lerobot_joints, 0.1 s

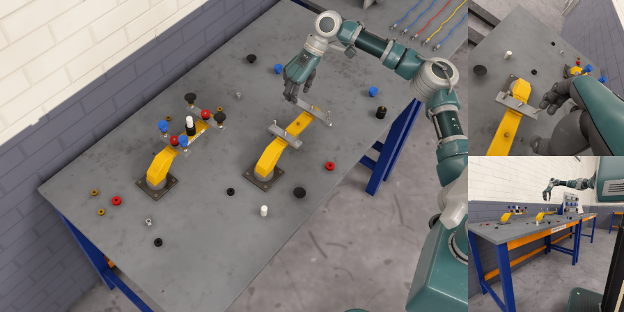R joints 106 64 -96 64 127 -87 -68, 559 -390 1101, 0 0 -100, 36 93 0, 39, tips 15 20 124, 24 74 125, 6 74 125, -10 40 66, -21 39 60. Torso joints 694. Base. Camera 283 562 2155, 27 -51 -82, -89 -45 -2
{"j1.pos": 106.1, "j2.pos": 64.4, "j3.pos": -95.7, "j4.pos": 63.6, "j5.pos": 126.7, "j6.pos": -86.9, "j7.pos": -67.8, "grip.pos": 40, "thumb_x.pos": 14.8, "thumb_y.pos": 20.0, "thumb_z.pos": 124.4, "index_x.pos": 23.5, "index_y.pos": 73.8, "index_z.pos": 125.1, "middle_x.pos": 5.9, "middle_y.pos": 73.8, "middle_z.pos": 125.1, "ring_x.pos": -9.9, "ring_y.pos": 40.4, "ring_z.pos": 65.7, "little_x.pos": -21.5, "little_y.pos": 38.9, "little_z.pos": 59.6, "t1.pos": 693.7, "forward.pos": 0.0, "left.pos": 0.0, "turn_left.pos": 0.0}

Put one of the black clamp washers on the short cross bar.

{"j1.pos": 106.0, "j2.pos": 64.4, "j3.pos": -95.7, "j4.pos": 63.6, "j5.pos": 126.7, "j6.pos": -86.9, "j7.pos": -67.8, "grip.pos": 46, "thumb_x.pos": 14.8, "thumb_y.pos": 13.0, "thumb_z.pos": 125.4, "index_x.pos": 22.5, "index_y.pos": 82.8, "index_z.pos": 127.1, "middle_x.pos": 5.9, "middle_y.pos": 64.8, "middle_z.pos": 121.1, "ring_x.pos": -10.0, "ring_y.pos": 40.8, "ring_z.pos": 65.0, "little_x.pos": -21.4, "little_y.pos": 38.9, "little_z.pos": 59.5, "t1.pos": 693.7, "forward.pos": -0.1, "left.pos": 0.0, "turn_left.pos": 0.0}
